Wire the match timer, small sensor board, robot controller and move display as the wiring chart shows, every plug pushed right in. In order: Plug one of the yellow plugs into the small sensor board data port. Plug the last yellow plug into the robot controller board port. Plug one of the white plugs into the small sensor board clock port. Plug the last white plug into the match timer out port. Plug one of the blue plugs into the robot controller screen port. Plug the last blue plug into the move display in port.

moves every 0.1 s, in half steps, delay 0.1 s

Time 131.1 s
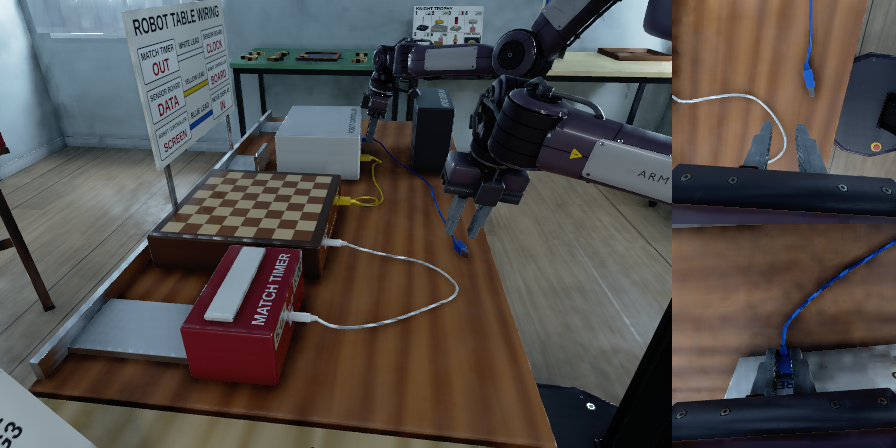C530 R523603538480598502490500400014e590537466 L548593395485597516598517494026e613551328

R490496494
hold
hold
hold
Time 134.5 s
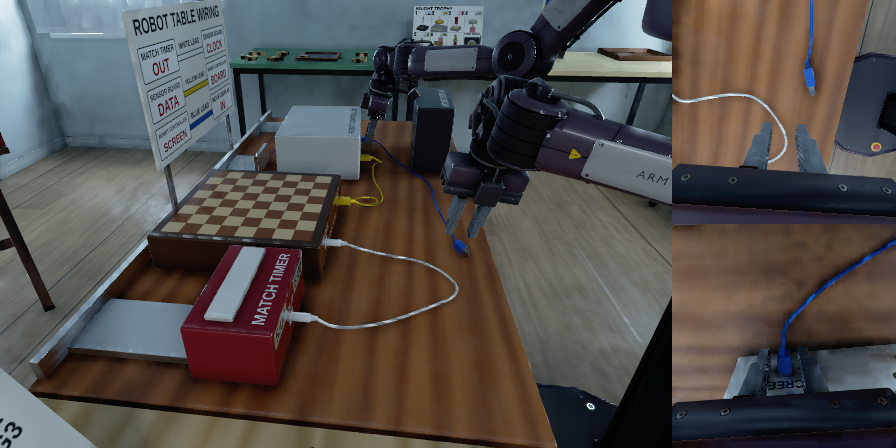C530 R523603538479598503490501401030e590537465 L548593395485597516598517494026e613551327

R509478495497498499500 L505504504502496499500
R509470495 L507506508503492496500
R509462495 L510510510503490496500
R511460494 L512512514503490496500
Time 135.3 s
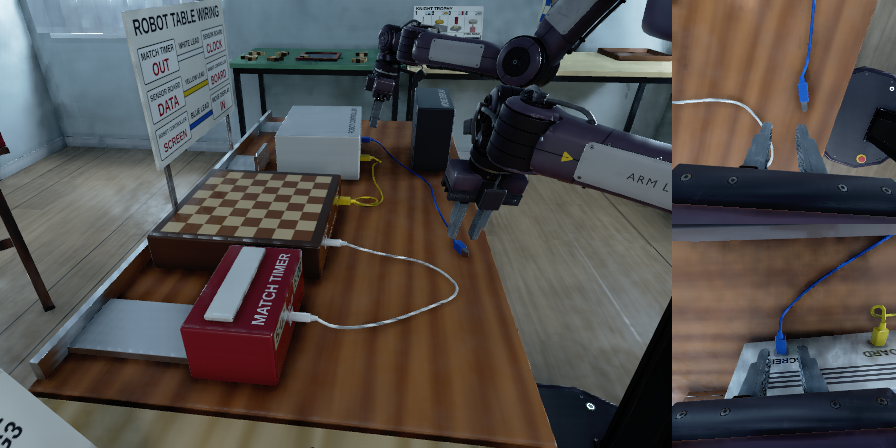C530 R525590536479598502491500400030e592539463 L551597400487598517599512506026e609551324

R508454482 L511512512503488496500
R506458478 L512512514503490496500
R505460475 L512514514504490495500
R505464475 L511514512503490496500
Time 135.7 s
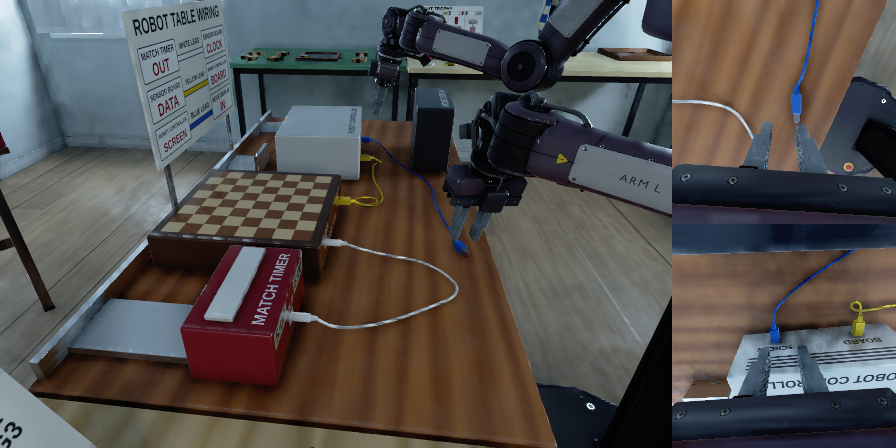C530 R527581533479598502491500400030e594541461 L553600403488598517598509515026e607551323

R506468477 L510512510502490499500
R505474479 L507506508504492498500
R503480485 L507502505
R504490491
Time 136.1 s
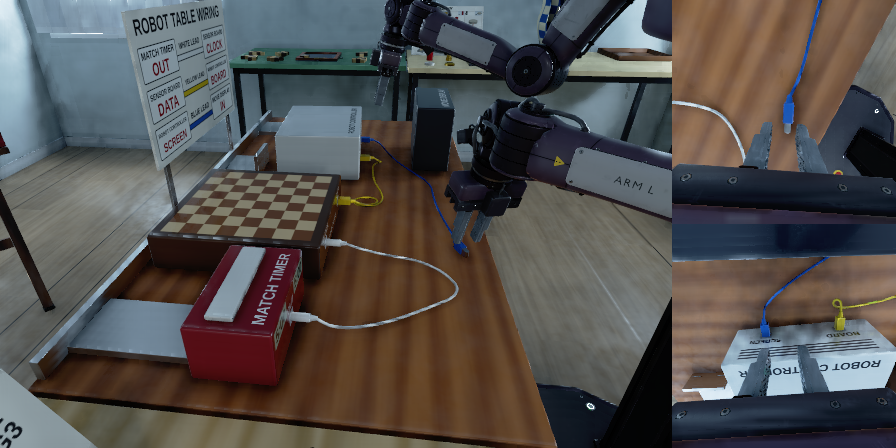C530 R527574528479598502491500400030e596542460 L555603406489598518597506522026e605551322

L502500499
hold
hold
R502496499501498502500
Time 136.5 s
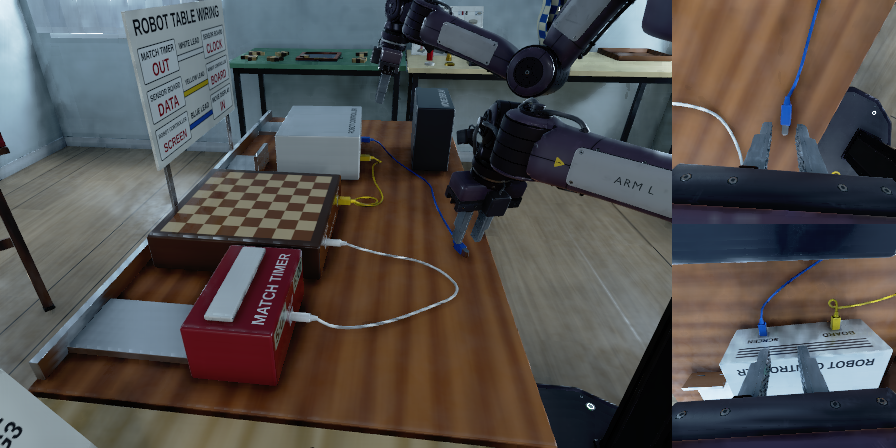C530 R528573527479598502491500400030e596542459 L556603407490598519597506523026e605551322

R499492503505494502500
R492480511516484500500 L502498499500498500500
R484464520531470499500
R474446523545454499500 L502500499500500500500
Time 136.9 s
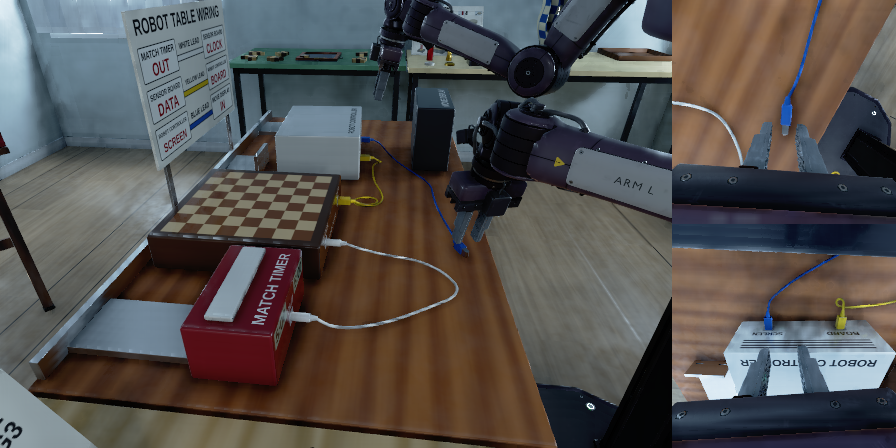C530 R526570529478597509500509400030e597542460 L556603407490598519597506523026e605551322

R461430516556436499500
R445416500566420496500
R432414471573408492500
R426422431576396489500e542496539
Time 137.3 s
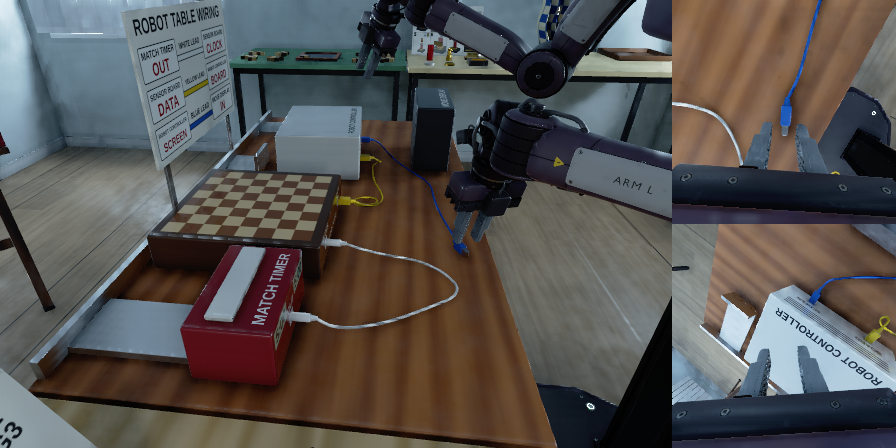C530 R515554531468587538549549428030e603543466 L556603407490598519597506523026e605551322

R427440385576384484500
R439468342573376479500e544490540
R465502310568372475500e545486542
R502536290562372471500e543484538
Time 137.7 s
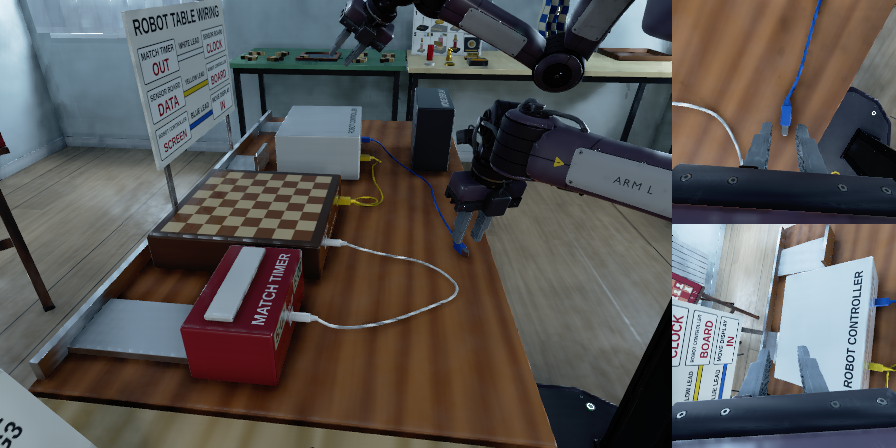C530 R500544503441569541580553527030e613541475 L556603407490598519597506523026e605551322

R543562286554376469500e540484533
R580578302544384467500e536484528
R605582329533394469500e531484524
R619576358525408471500
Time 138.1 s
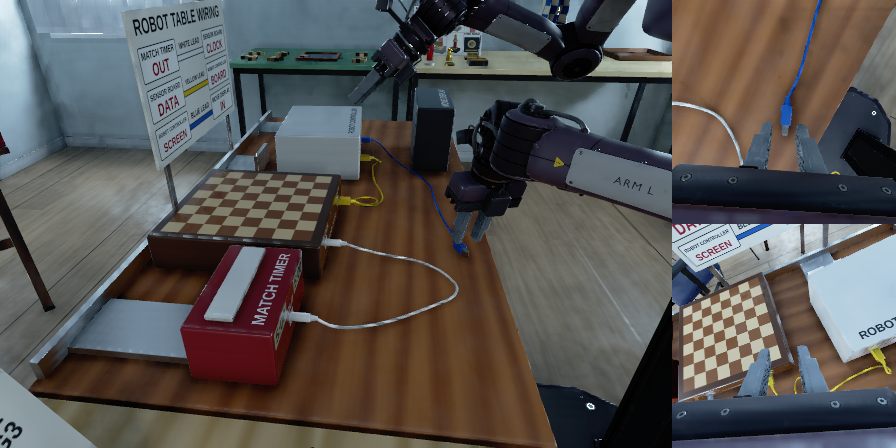C530 R512558458434575508527513595030e623537483 L556603407490598519597506523026e605551322

R616564394518426474500e518486516
R597546427513444477500
R565528456508464485500
R530514479502484492500
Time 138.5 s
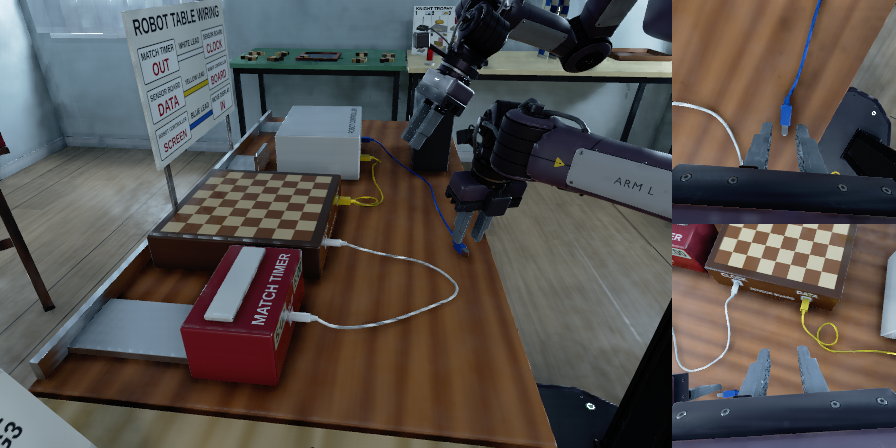C530 R535571437450586488476500597030e628534487 L556603407490598519597506523026e605551323

R509504495
R502498499500500500500
R500498500
hold
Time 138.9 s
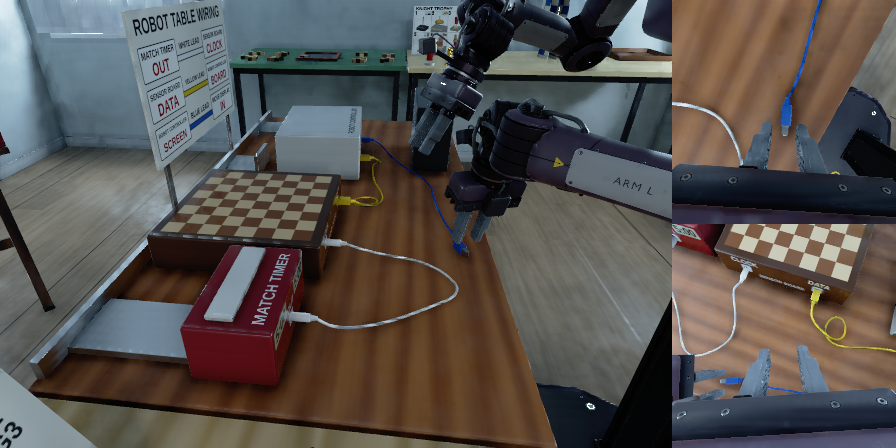C530 R537572436452587487472499596030e629534487 L556603407490598519597506523026e605551323

hold
L502502499
L502506499
L503508496
L503510496
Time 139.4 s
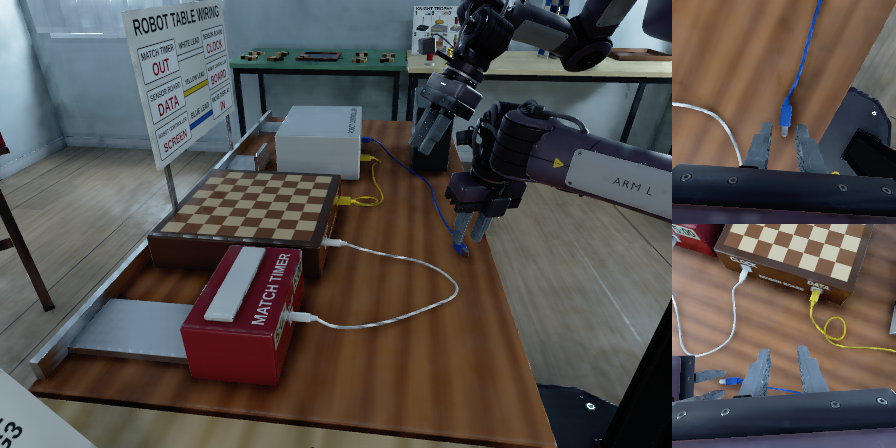C530 R537572436452587487472500596030e629534487 L556604407490598518597506523026e604551322

L501510497
L501510497500498500500
L503510496
L503510496
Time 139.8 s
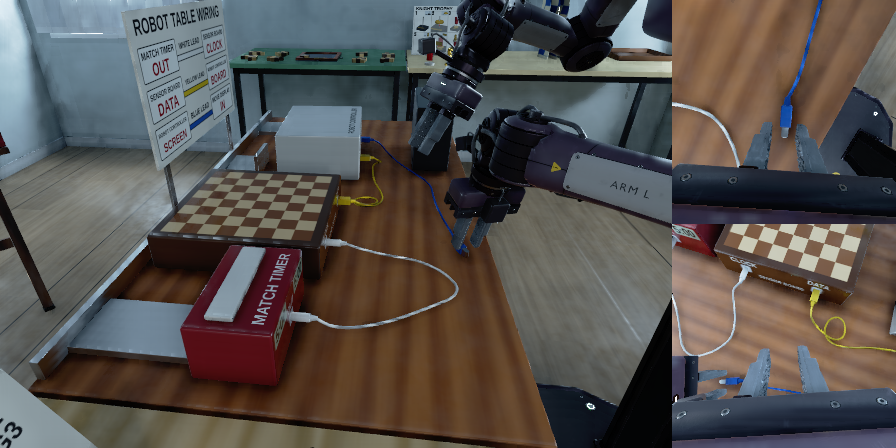C530 R537572436452587487472500596030e629534487 L556606407490598518597506524026e603551321

L501510497
L501510497
L504510498
L502508499
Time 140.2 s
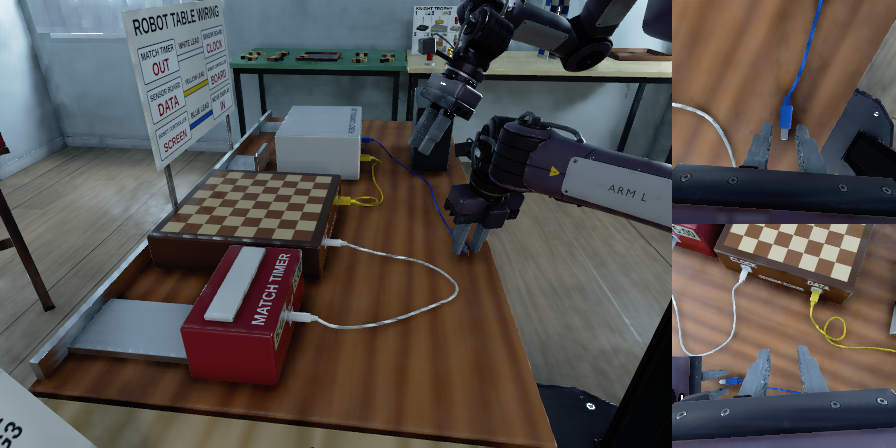C530 R537572436452587487472500596030e629534487 L556609406490598518597506524026e601550319

hold
hold
L502500499503500501474
hold
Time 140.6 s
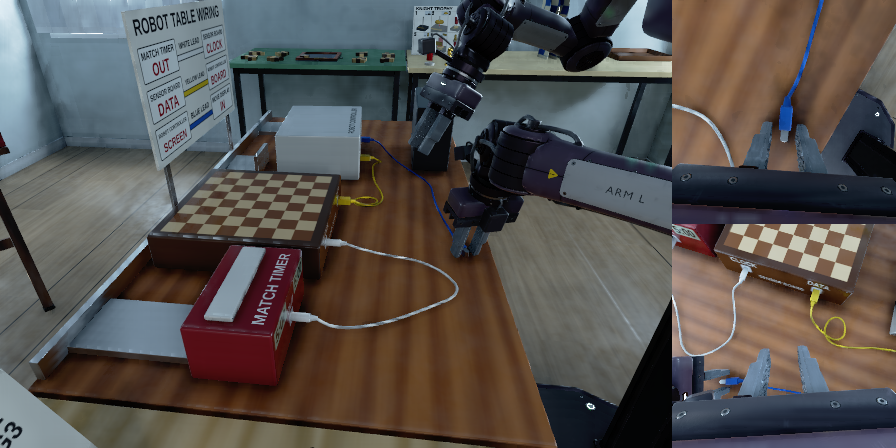C530 R537572436452587487472500596030e629534487 L556610406490598518597506524026e600550319

L501500497500498500500
hold
hold
hold
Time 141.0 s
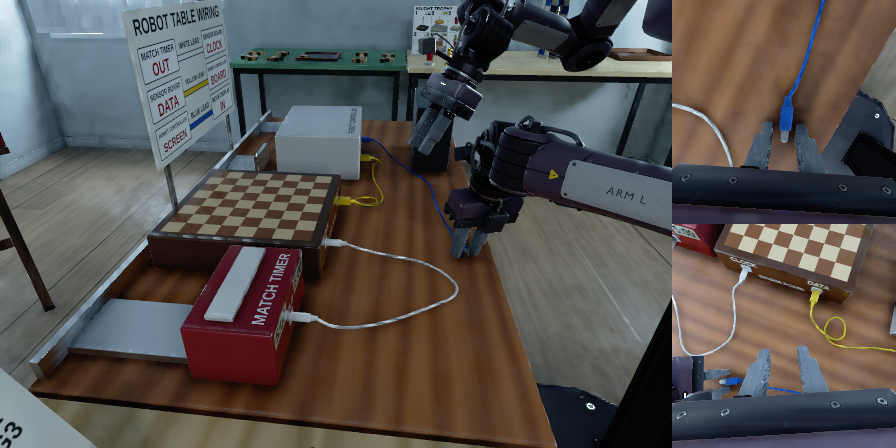C530 R537572436452587487472500596030e629534487 L556610406489598519597506525018e600550318

hold
hold
L502484499502504504500
L501470502504506507500
L497460504506508511500
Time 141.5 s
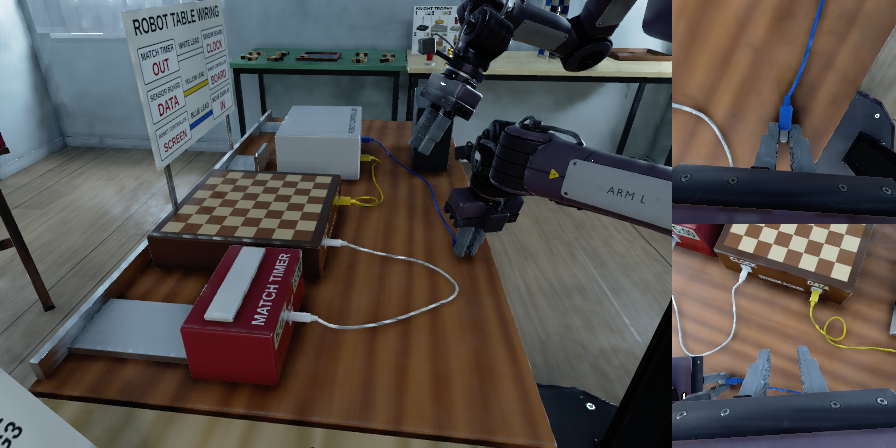C530 R537572436452587487472500596030e629534487 L556609407489597519597507524012e600550318

L494456506508512514500
L490460507510516519500
L490470510513518520500
L488476511514520522500
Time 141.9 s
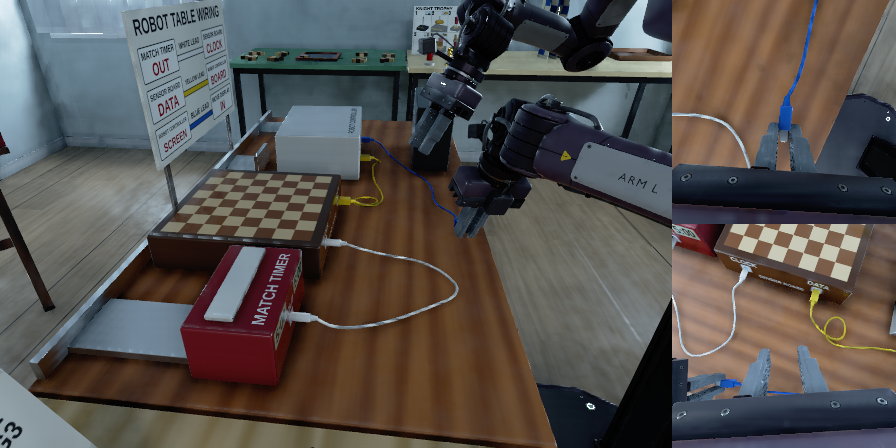C530 R537572436452587487472500596030e629534487 L554600408480594526597516516012e596548312

L486478512514520522500
L484480513514518522500
L485480515512518523500
L484480513513520525500
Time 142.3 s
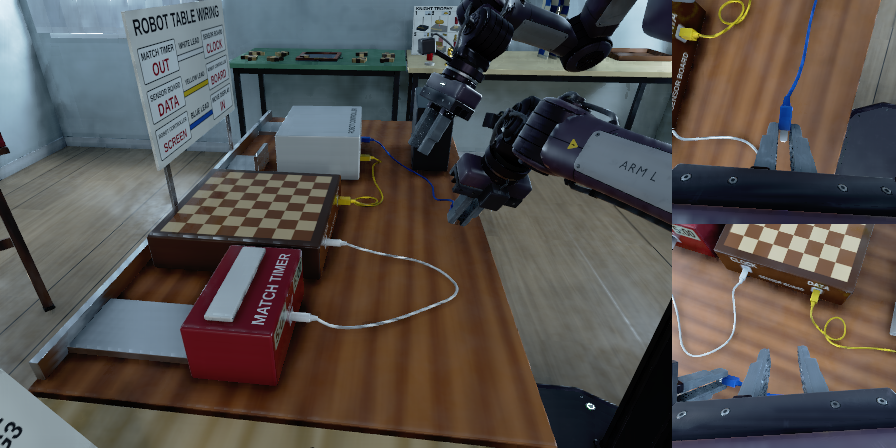C530 R536572436452587487472500596030e629534487 L551596411470587540595531504012e583542302

L483482511515520524500
L482484512514520522500e467470481
L482486512512520523500
L482486512512518523500
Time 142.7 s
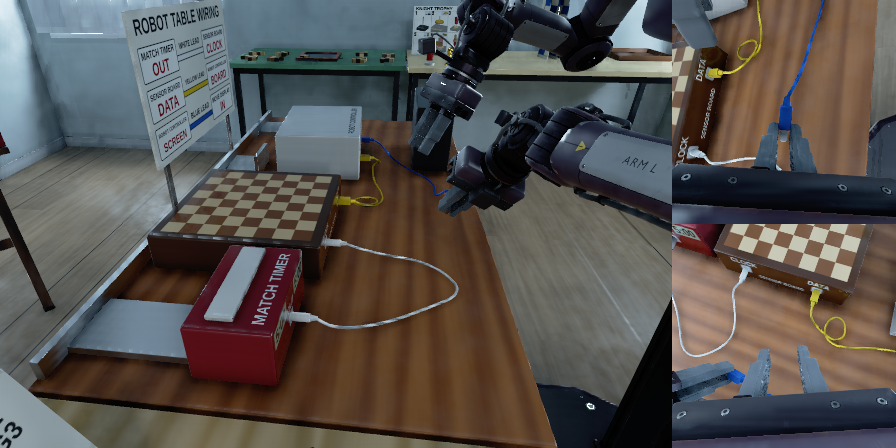C530 R537572436452587487472500596030e629534487 L547592415462576553588548494012e574534296

L482486512513518525500
L483486514515520524500
L483486514514520522500
L484488513512518523500
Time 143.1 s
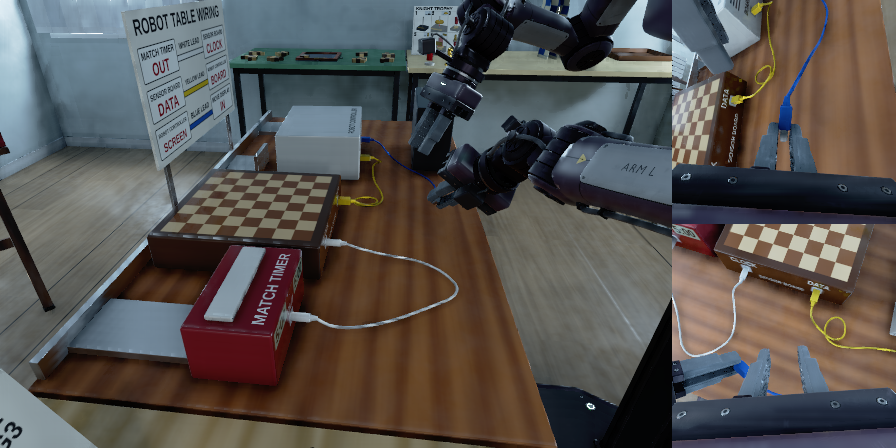C530 R537572436452587487472500596030e629533487 L542589418459563566576564487012e571531294

L484488513512518523500
L487488514514520522500
L488488516514520522500
L485488515512518523500
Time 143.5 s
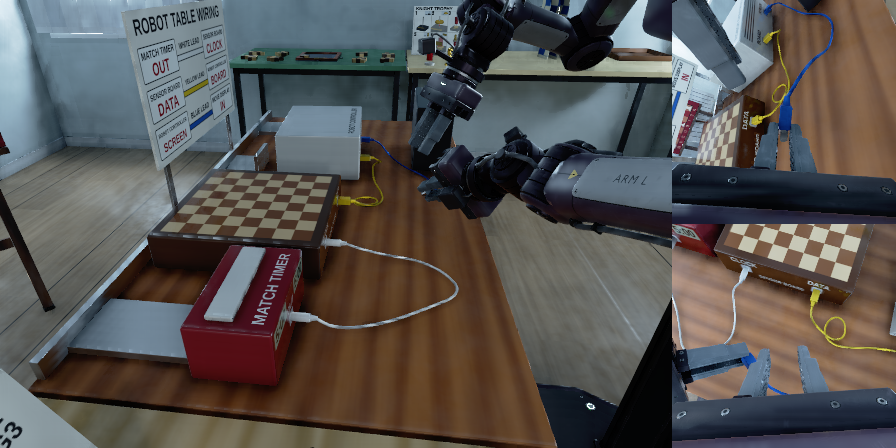C530 R537572436452587487472500596030e629533487 L538586421460548578562577484012e569530294

L485488515512518523500
L488488516514520522500
L487488514514520522500
L487488514513518525500
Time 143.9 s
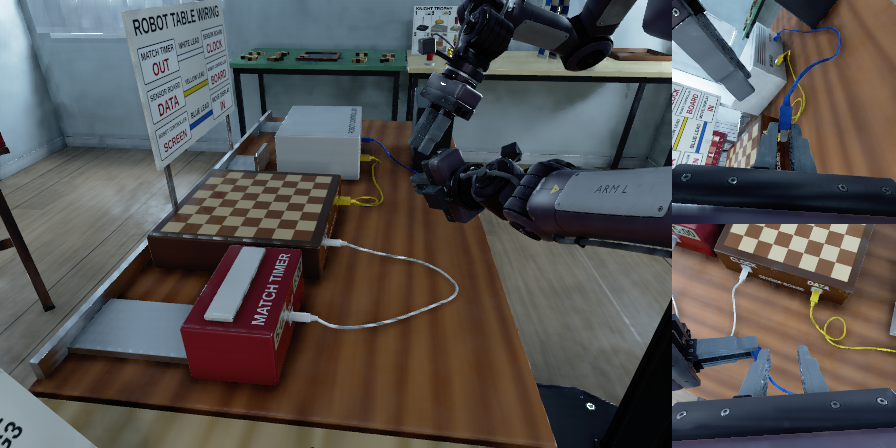C530 R537572436452587487472500596030e629533487 L535584425465533588545588485012e567529295

L489488513512518523500
L486490512512520523500e479494520
L486492512512520523500
L487492514514520522500
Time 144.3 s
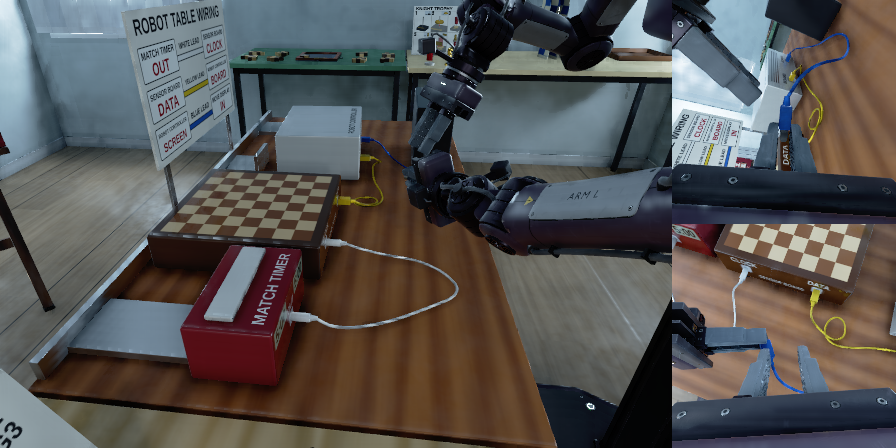C530 R537572436452587487472500596030e629533487 L532582428474518595526596489012e564529299

L489492513514518522500
L490492510511516521500
L490494510510516518500
L493496508508512514500
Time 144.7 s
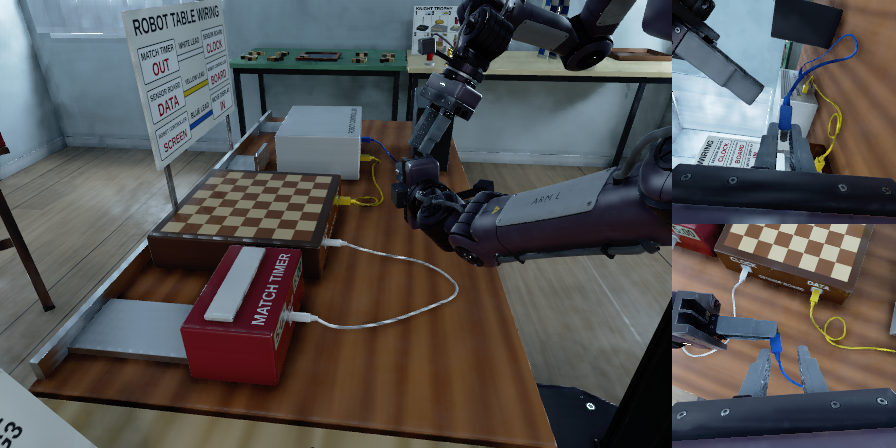C530 R537572436452587487472500596030e629533487 L529580431486505599508600496012e561529305

L496496505506508511500
hold
hold
L502500499500500500500
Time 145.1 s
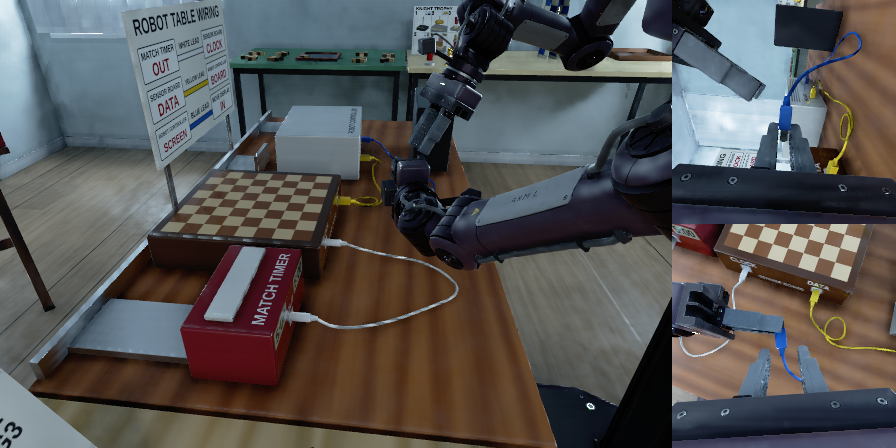C530 R537572436452587487472500596030e629533487 L527580433493500600500600500012e559529309

hold
hold
hold
R501500497
R500504496
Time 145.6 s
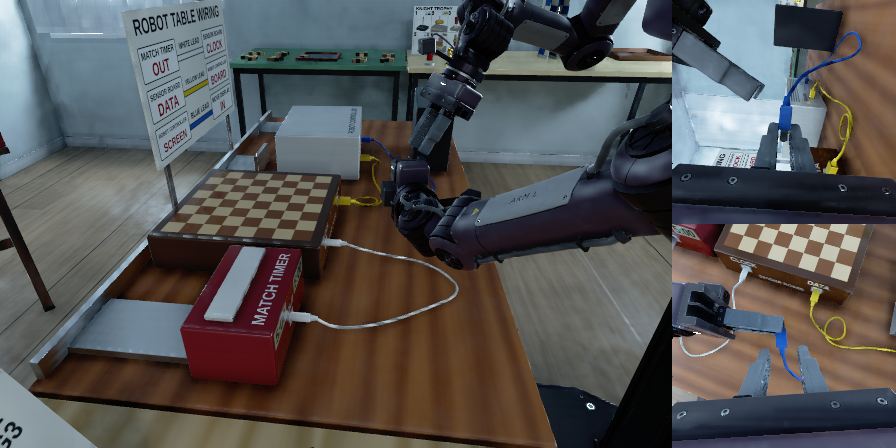C530 R537572436452587487472500596030e629533487 L527580433493500600500600500012e559529309

R499506494
R500508496
R498508496
R497508495498500501500
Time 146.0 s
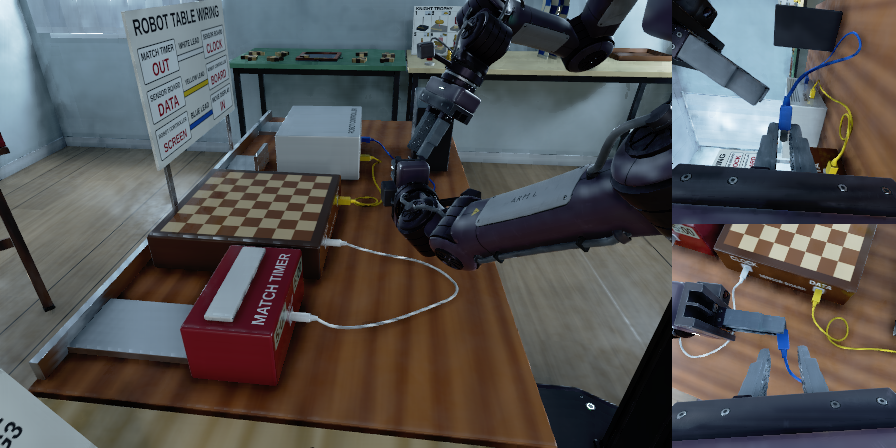C530 R536574435452587487472500596030e629534487 L527580433493500600500600500012e559529309

R497508495
R497508495
R495508496
R496508497
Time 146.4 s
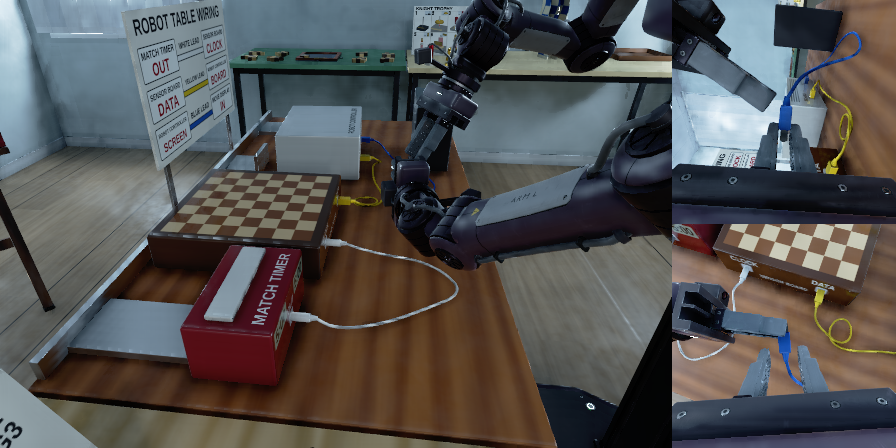C530 R535576434452587486472500596030e630534486 L527580433493500600500600500012e559529309

R498508496
R498508496
R496508497
R495508496
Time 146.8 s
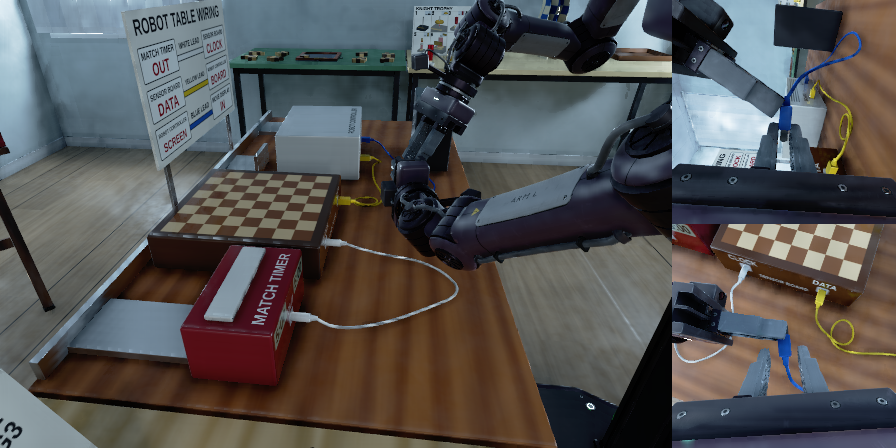C530 R534578434452587486472500596030e630534486 L527580433493500600500600500012e559529309

R495508496
R496508497
R496508497
R497508499
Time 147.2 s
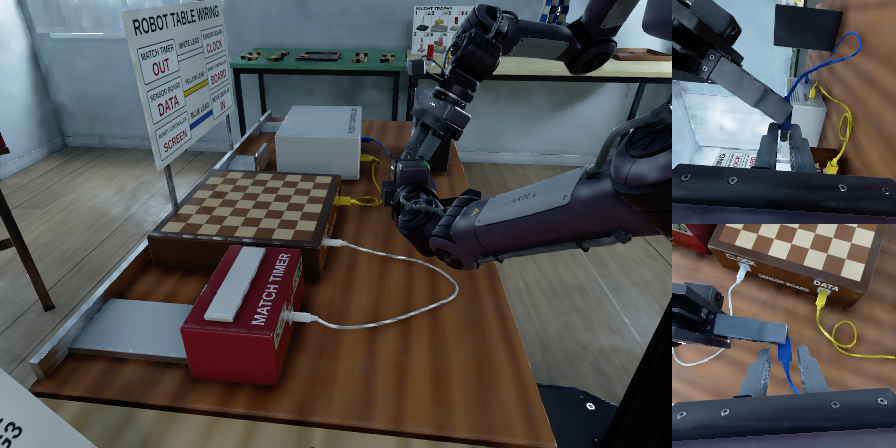C530 R532580433452587486472500596030e630535486 L527580433493500600500600500012e559529309

R497506499
R499502498
hold
R502500499499500498500
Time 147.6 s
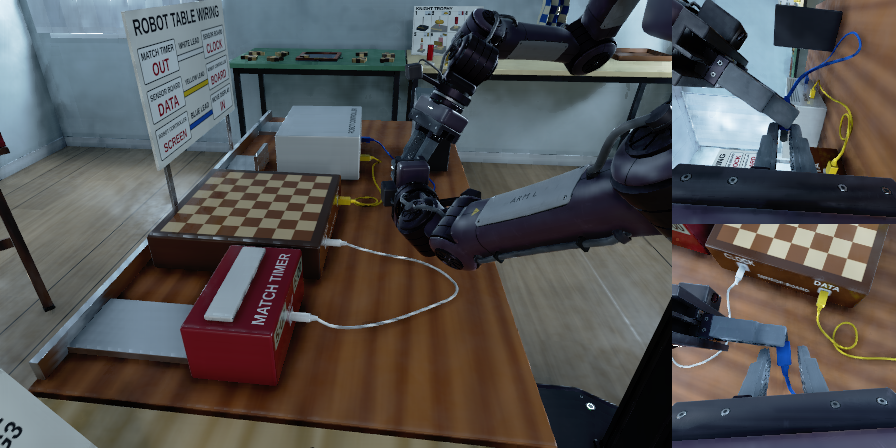C530 R531582433452586486472500596030e630535485 L527580433493500600500600500012e559529309

hold
R502498499
hold
R502498499501500502470
hold
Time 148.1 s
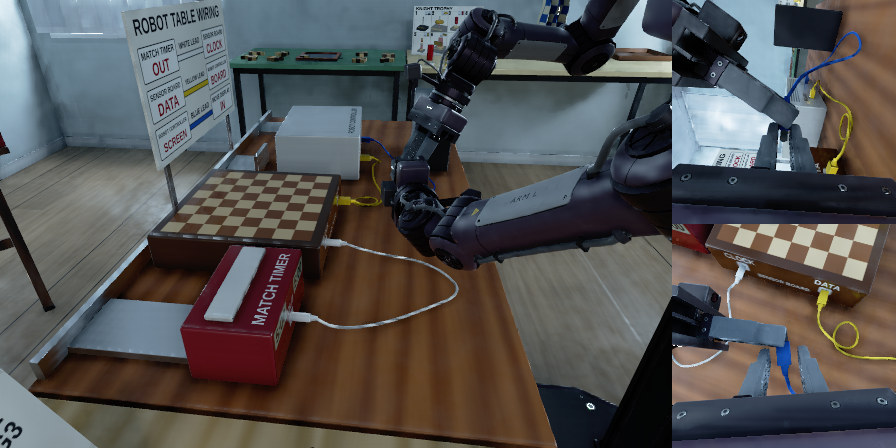C530 R531582433453587485472501596030e629535485 L527580433493500600500600500012e559529309

hold
hold
hold
hold
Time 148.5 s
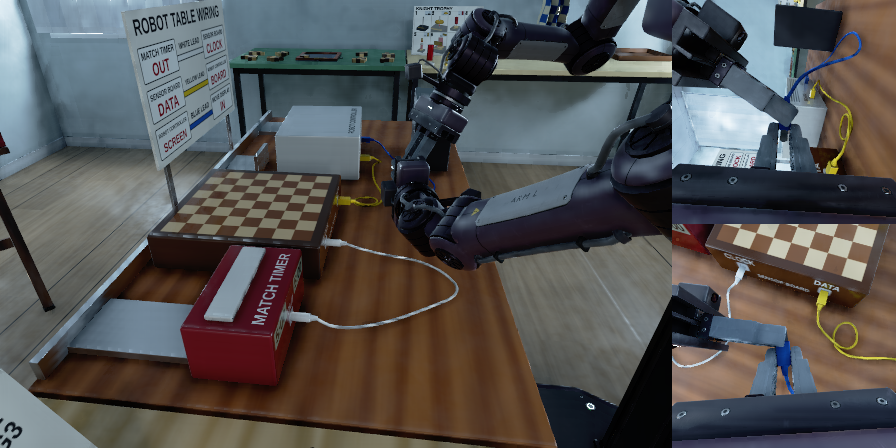C530 R531582433452587486472501596014e630535485 L527580433493500600500600500012e559529309

hold
hold
L501498497501500502516
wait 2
L504498498500500500500
hold
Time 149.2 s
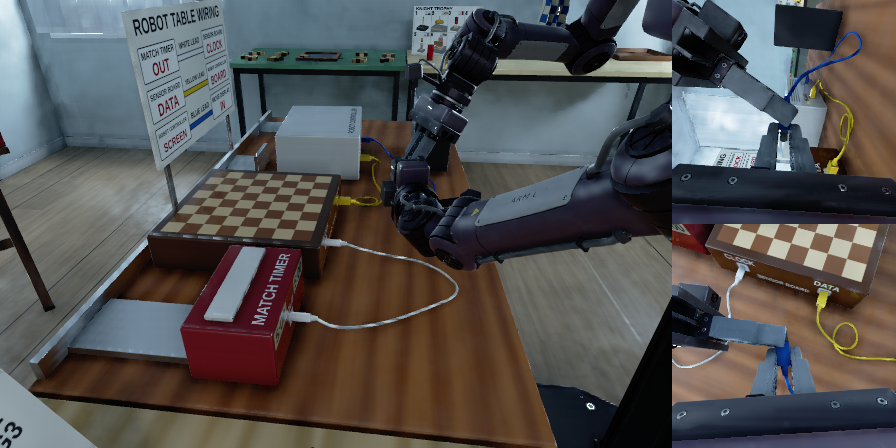C530 R531582433452586486472500596014e630535485 L527580433493500600500600500012e559529309

hold
hold
hold
L501498490
L504498482
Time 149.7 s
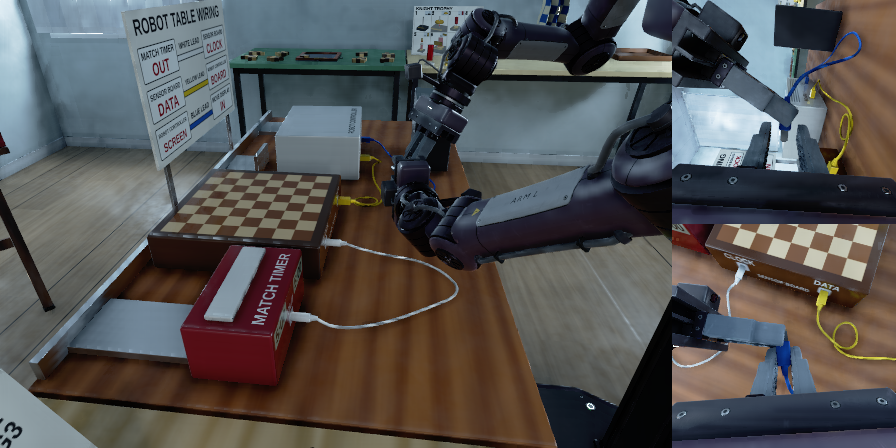C530 R531582433452587486472501596014e630535485 L527580433493500600500600500028e559529309

L505498472
L507498467
L504500466
L501498472497500499497
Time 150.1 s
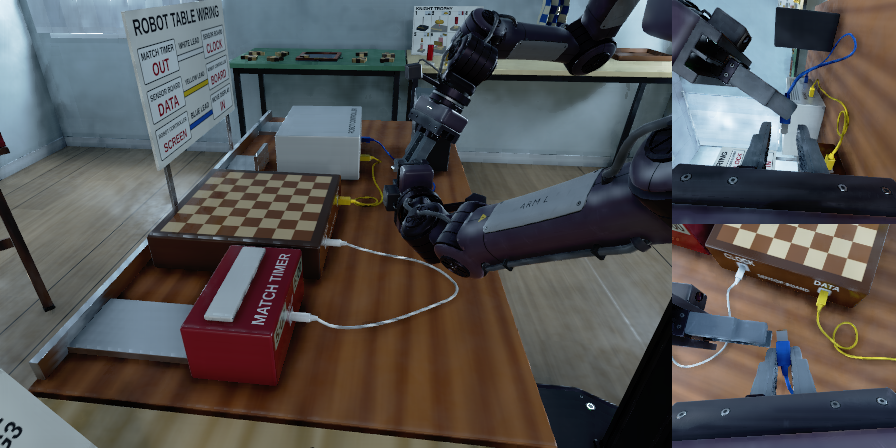C530 R531582433452587486472501596014e630535485 L528580428492500600500600500028e560528305

L493496479487498498500
L488494482480496497504
R503502496500502500500 L483486486478494496500
R504504495500504500500 L478478489478494496497
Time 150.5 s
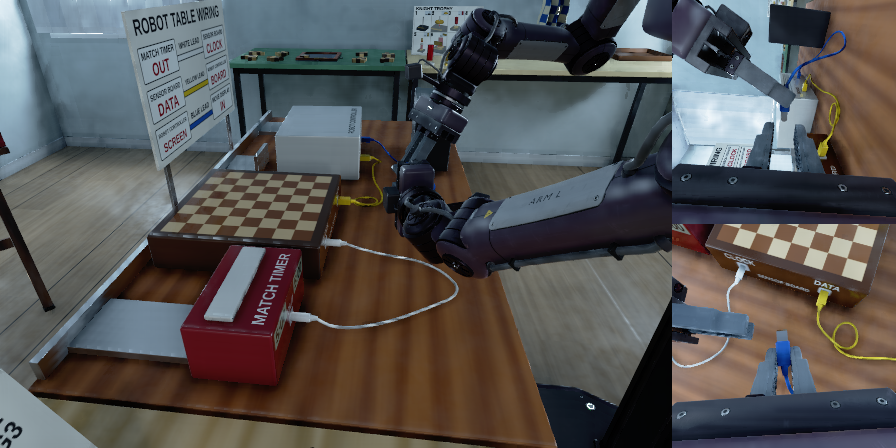C530 R531582433452587486472501596014e630535485 L526579422491509599501600491022e559524299

R504506495500506500500 L476474490478496496500
R505508493500510500500 L476474493477496494500
R504510491500512500500 L477472494477496494500e473456492
R504510491500512500500 L476472497478494496495
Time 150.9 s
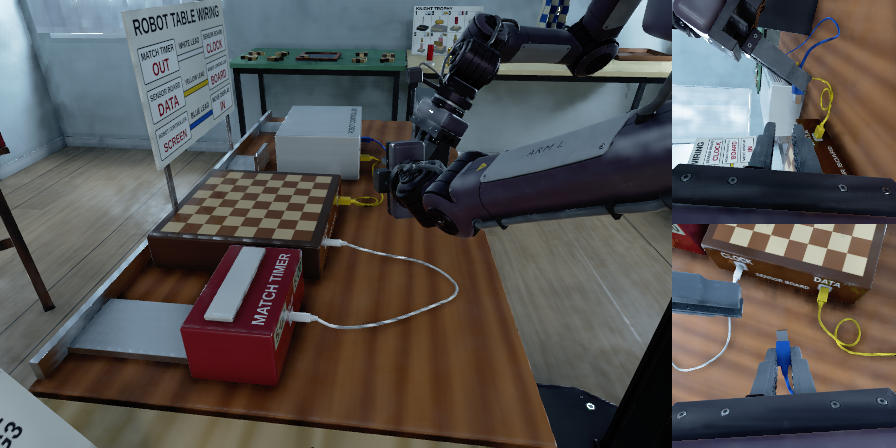C530 R532583432452587488477501597014e631536484 L521575421487526596506596474019e554515294

R505512493500512500500 L477476499478494496500
R505512493501512502500 L479480500478496496497
R505512493501512502500 L482480501478496496500
R505510493500512500500 L483480502477494494500
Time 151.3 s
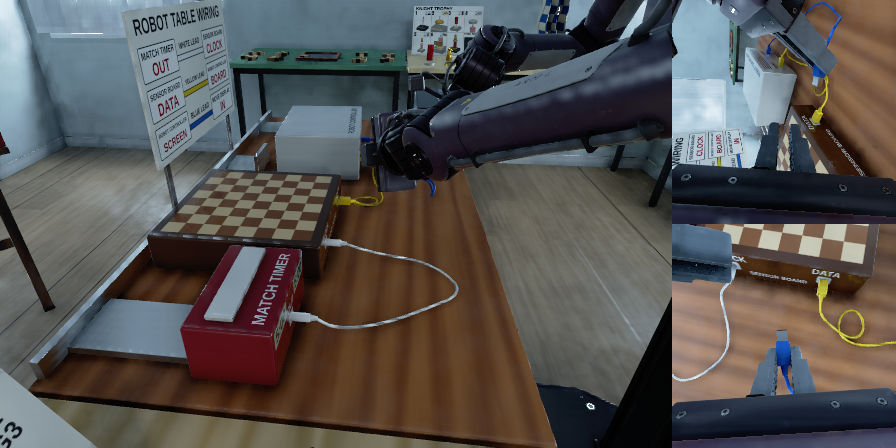C530 R532586431451587493486500599014e632536484 L515569420485543589510590458011e549507294

R505510493500512500500 L483480502477494494500
R504512491500512500500 L483482502478496496497
R505512493501514502500 L484484500478496496500
R505512493501512502500 L484484500477494494500
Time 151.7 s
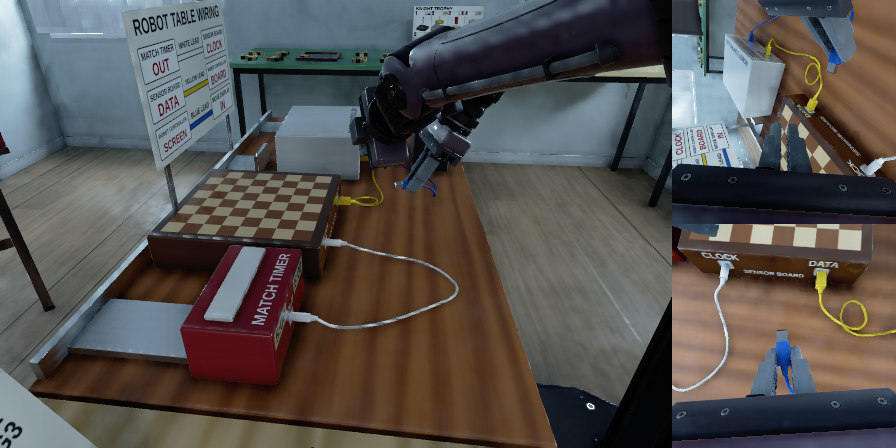C530 R533589429450587498496500600014e631536484 L511565421483559579515581443006e544500297

R505512493500512500500 L485482501475494495500
R504512491500512500500 L486482503476496497494
R504510491500512500500 L485486501480496497500
R505508493500510500500 L487488500482496496500
